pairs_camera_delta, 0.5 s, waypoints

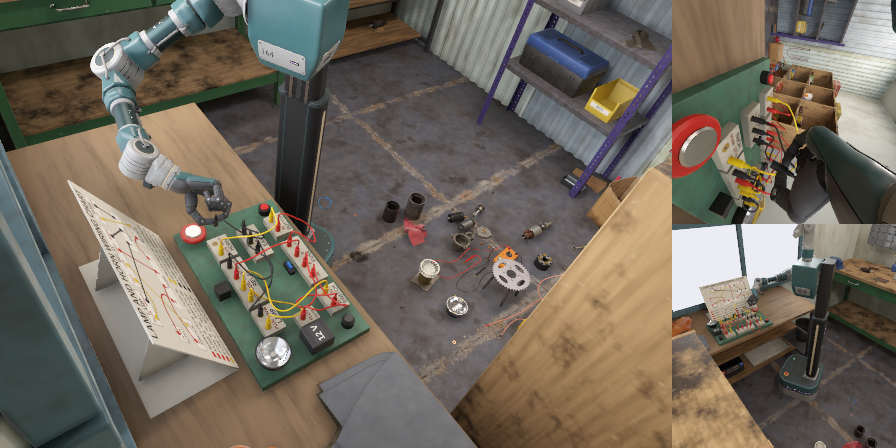R -270 -1 1140, 43 90 -6, 81 -36 47, 1, tips 20 35 107, 19 56 108, 7 45 63, -10 43 56, -22 42 51. Base. Camera 1791, 14 -66 -74

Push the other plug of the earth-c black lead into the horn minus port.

position x=-6 y=+20 z=+26 rotation rx=-2.1 ry=+3.6 rz=-2.2 grip=-1 thumb thumb_x=+1 thumb_y=+9 thumb_z=-4 index index_x=+1 index_y=-9 index_z=-5 middle middle_x=+0 middle_y=+0 middle_z=+0 ring ring_x=+0 ring_y=+0 ring_z=+0 little little_x=+1 little_y=+0 little_z=+0 | base forward=+0 left=+0 turn_left=+0.0
